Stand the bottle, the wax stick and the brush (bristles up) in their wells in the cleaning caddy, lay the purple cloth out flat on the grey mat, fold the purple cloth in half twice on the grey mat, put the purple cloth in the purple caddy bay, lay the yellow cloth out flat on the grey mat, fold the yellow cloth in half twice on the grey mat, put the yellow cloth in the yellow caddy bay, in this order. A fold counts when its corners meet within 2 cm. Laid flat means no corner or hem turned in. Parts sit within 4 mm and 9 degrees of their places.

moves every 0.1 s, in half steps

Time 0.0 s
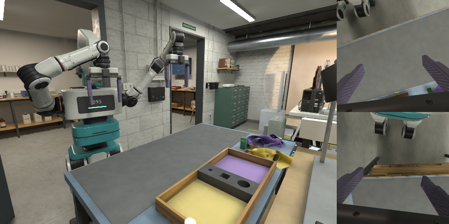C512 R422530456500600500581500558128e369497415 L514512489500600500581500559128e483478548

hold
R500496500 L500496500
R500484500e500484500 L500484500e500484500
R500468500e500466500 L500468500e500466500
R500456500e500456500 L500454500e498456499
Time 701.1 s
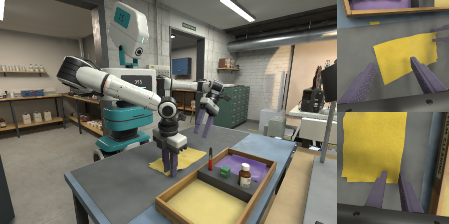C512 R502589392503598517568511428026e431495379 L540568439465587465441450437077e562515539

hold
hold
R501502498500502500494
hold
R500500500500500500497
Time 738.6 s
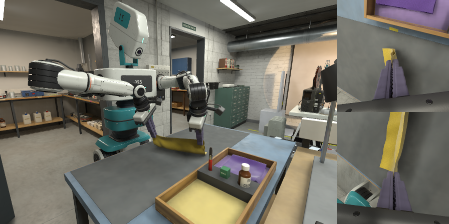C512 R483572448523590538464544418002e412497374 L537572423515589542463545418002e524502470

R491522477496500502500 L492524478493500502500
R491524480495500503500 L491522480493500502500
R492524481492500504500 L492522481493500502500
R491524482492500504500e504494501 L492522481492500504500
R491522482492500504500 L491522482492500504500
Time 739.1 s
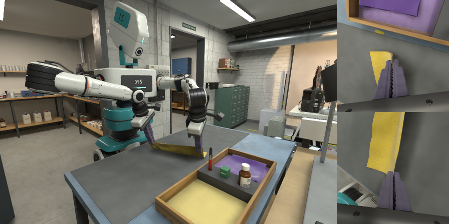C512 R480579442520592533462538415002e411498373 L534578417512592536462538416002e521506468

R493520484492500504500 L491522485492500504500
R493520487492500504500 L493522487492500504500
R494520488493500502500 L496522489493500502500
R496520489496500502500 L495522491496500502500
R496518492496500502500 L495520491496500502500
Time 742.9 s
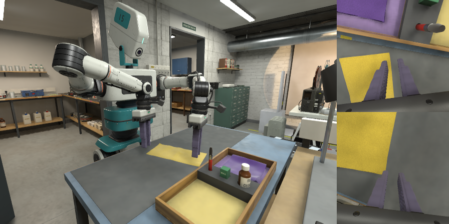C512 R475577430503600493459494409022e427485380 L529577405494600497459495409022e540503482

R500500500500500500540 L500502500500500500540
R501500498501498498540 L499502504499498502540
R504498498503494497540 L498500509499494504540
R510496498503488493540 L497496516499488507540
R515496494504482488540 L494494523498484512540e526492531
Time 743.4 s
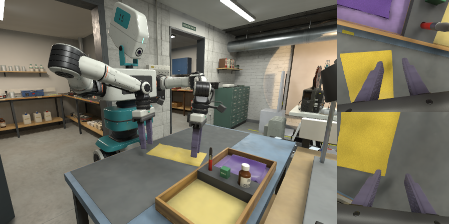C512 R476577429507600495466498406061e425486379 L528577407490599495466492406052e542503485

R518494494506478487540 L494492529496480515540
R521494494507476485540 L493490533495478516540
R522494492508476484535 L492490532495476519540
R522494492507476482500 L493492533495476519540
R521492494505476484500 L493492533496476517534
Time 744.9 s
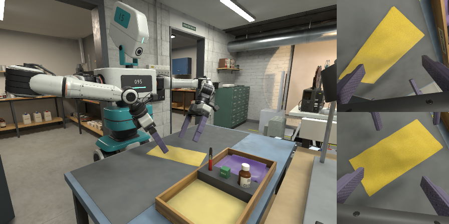C512 R493572425542584534540516410126e397500373 L523571433459583462541479411126e562509532

R517506501507474485500 L487508516495478519500
R516508500507474482500 L489510514495476519500
R514508499507476482500 L489508514496476517500
R516506500507476482500 L486508514496476517500e497504542
R514508501508474484500e506524499 L486510514496476517500
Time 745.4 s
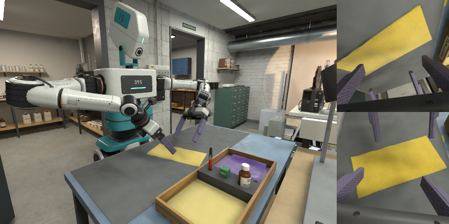C512 R497574425544574550563514424126e395509372 L519573438456573448564485424126e562512545

R514508501507474485500 L489508514493476518500
R516506503505476484500 L489508514493476518500
R515508504507476482500 L489510514496478517500
R514508501507474482500 L489512514496478517500
R514508499505476484500 L489512514495476516500
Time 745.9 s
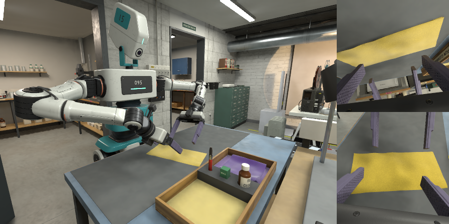C512 R501576425541564565581507442126e399517373 L516576441458563435581493442126e559516556

R513508500505476484500 L489512514495478516500
R512512502506480487500 L491514511496482515500
R510518500505486491500 L494516508498486512500
R507520501502492494500 L495520506499492507500
R504520501500496497500 L497520503499496502500
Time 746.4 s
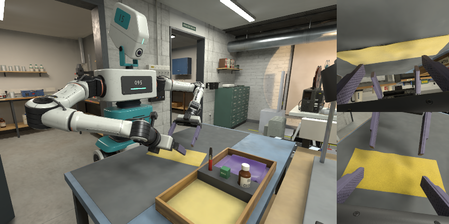C512 R503580425537558573589501454126e405525374 L514580444461557428588501453126e557518562

R500516500 L500518500500498500500
R500510500500500500500 L501510498
R501506498
R500502500
hold
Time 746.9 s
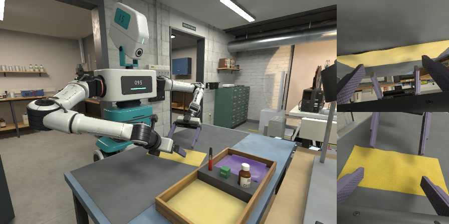C512 R503582425537557573589501455126e406526374 L515582444462557427589501454126e557519562

hold
R498502499 L500504503
R498506499 L500508503
R498512499 L501512506
R500516497 L501516506
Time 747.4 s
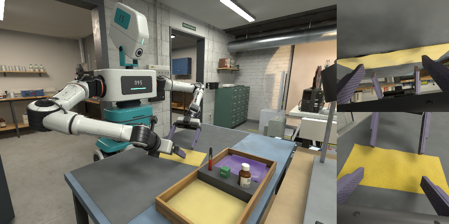C512 R503584425537557573589501455126e406527375 L515584445462557427589501454126e557520562

R501516498 L499516504
R501512498 L499512502
R500508500 L500508500
R498506499 L500506500
R500506500
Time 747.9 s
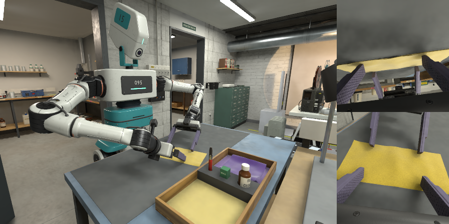C512 R503587425537558573589501455126e406528375 L514587445462557427589501454126e557521562

L500504500
R500502500
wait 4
R500498500 L500500500
R500496500 L502496501
R503494500500500500500 L503494500
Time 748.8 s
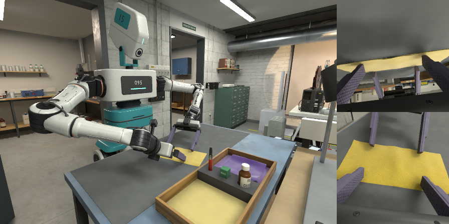C512 R503587425537558573589501455126e406528375 L515587445462557427589501454126e557521562

R504494498 L506494499
R504498498 L506498499e501492498
R503504500 L503504500
R502508501 L500506500
R500508500 L502508501
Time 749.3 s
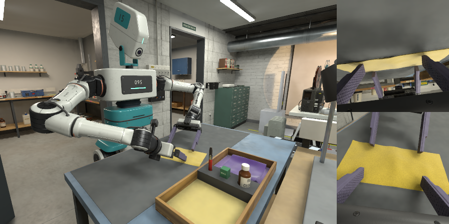C512 R504587425537557573589501455126e407528375 L515587445462557427589501454126e557520562

R500506500 L502506501
hold
R500506500
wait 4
R500502500
R500500500
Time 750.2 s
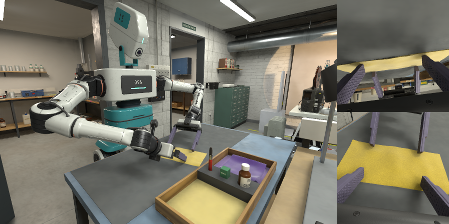C512 R504587425537557573589500455126e407529375 L515587445462557427589501454126e557520562

R498496499
R498494499
hold
R500500500 L500506500
R500504500
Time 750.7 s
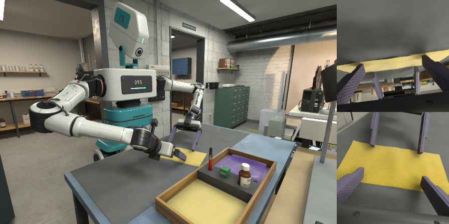C512 R504586425537557573589500455126e406528375 L515587445462557427589501454126e557520562

R500508500
R500508500
hold
R501506498500500500500
hold
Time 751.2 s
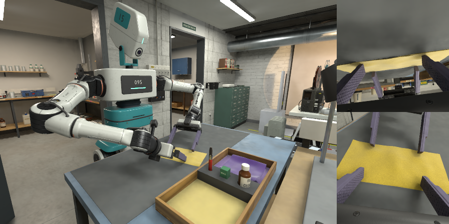C512 R504587425537557573589500455126e406529375 L515587445462557427589501454126e557520562

hold
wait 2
R498506499497500500495 L500506500500500500495
hold
hold
R500506500500500500500
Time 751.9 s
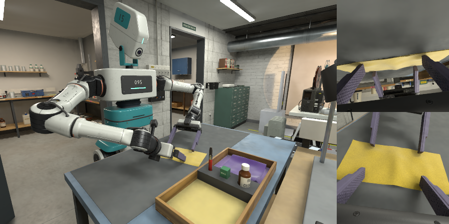C512 R504587425537557573589500455121e406529375 L515587445462556427589501454126e557521562

R501506498500500500495
hold
hold
hold
hold
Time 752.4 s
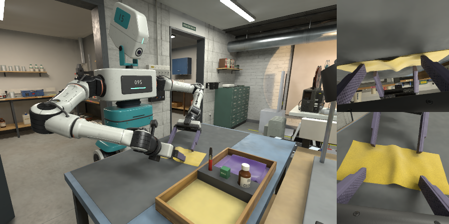C512 R504587425537557574589500455116e406529375 L515587445462556427589501454121e557521562

L502506501503500500495
R498506499497500500504
hold
hold
hold
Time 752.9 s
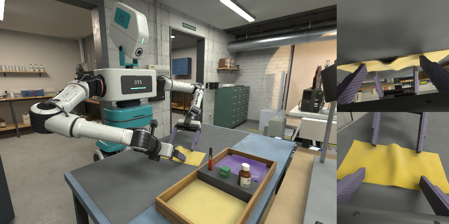C512 R504587425537557573589500455120e406529375 L515587445462556427589501454116e557520562

R500506500500500500495
hold
hold
R500506500497500500495 L500506500501500498495
hold
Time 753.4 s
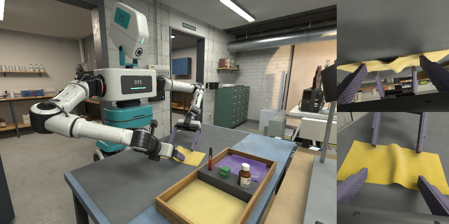C512 R504587425537557573589500455110e406529375 L515587445462557427589500454116e557520562

R498506499499500502495 L502506501
L503506500502500501495
hold
L502506501501500498500
hold
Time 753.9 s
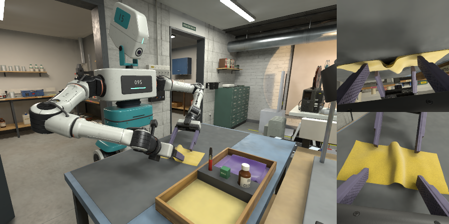C512 R504587425537557573589500455106e406529375 L515587445462556427589501454107e557521562

hold
R500506500500500500495 L502506501503500500495
hold
L502506501501500498495
hold
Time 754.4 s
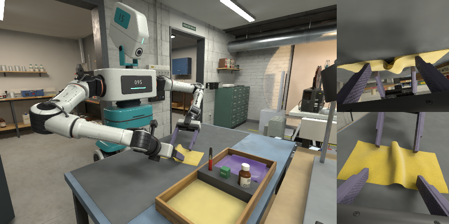C512 R504587425537557574589500455101e406529375 L515587445462557427589500454097e557520562

L502506501502500501497
R498506499497500500495
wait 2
R501506498
hold
L500506500501500498505
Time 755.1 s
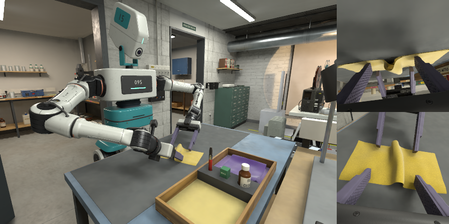C512 R504587425537557573589500455096e406529375 L515587445462556427589501454094e557521562

hold
hold
hold
L502506501503500500497
hold
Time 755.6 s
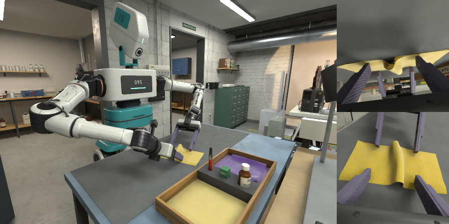C512 R504587425537557573589500455096e406529375 L515587445462557427589501454099e557520562

L502506501500500500495
L500506503500500500490
hold
L500506500503500500509
hold
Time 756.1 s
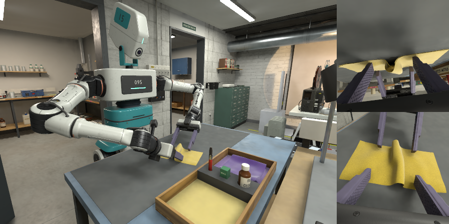C512 R504587425537557573589500455096e406529375 L515587445462556427589501454087e557520562

hold
hold
R500506497500500500495 L502506501501502498495
hold
hold
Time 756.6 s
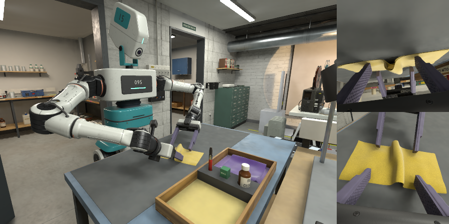C512 R504587425537557574589500455096e406529375 L515587445462557427589500454095e557520562

hold
R500506500497500500495 L502506501502500501495
hold
R500506500499500502496 L502506501501500498497
hold
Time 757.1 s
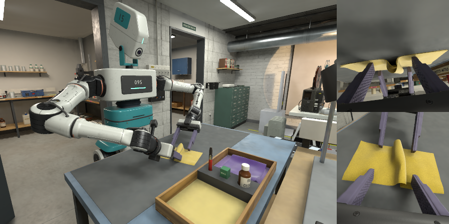C512 R504587425537557573589500455083e406529375 L516587445462556427589500454083e557521562

hold
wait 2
R500500500500500500500 L500500500500500500500
R500500500500500500505 L500500500500500500504
hold
hold
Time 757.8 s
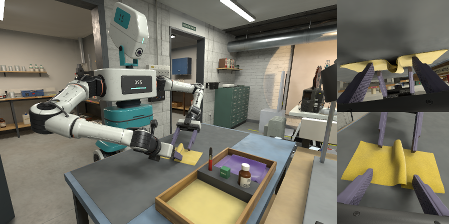C512 R504587425537557573589500455088e406529375 L516587445462556427589501454087e557521562

R501502498500500500506 L500502500500500500509
hold
hold
hold
R500500500500500500510 L501500498500500500510
hold
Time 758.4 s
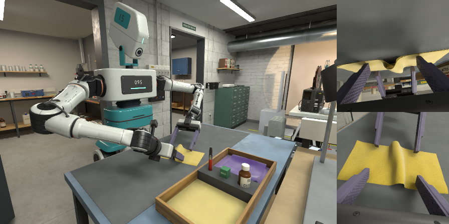C512 R504587424537557574589500455103e406529375 L516587445462556427589501454103e557521562

L500502500
hold
hold
R500498500 L499498502
R500496500499500502500 L499494502503500500500
R500496500
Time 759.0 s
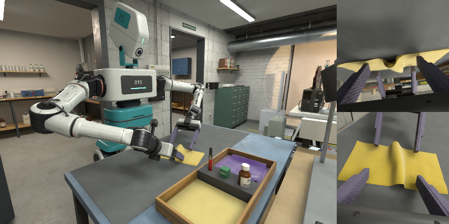C512 R504587424537557573589501455103e406528375 L515586445462557427589501454103e557520562

L500498500
hold
hold
R500500500498500499495 L500500500500500500495
hold
R500500500500500500500
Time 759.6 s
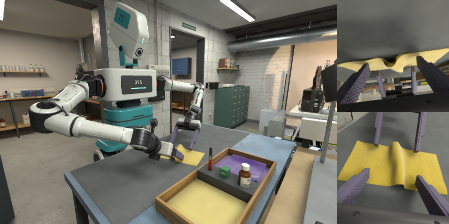C512 R504586425537558573589500455099e406528375 L515586445462557427589501454103e557520562

hold
R500500500500500500495 L500500500500500500495
hold
R500500500500500500495 L500500500500500500495
hold
